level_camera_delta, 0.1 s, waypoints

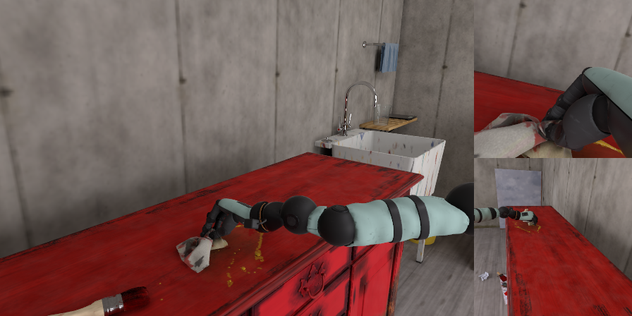R -74 391 736, -64 76 13, -46 -51 73, 0, tips 13 40 125, 21 51 126, 5 53 127, -10 42 119, -28 48 109. Base. Camera 1360, 0 27 96, 100 1 0

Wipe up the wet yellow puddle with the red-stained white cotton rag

R507503514500500499500t509545472i498474486m500485491r500501500l500500500 B500499500
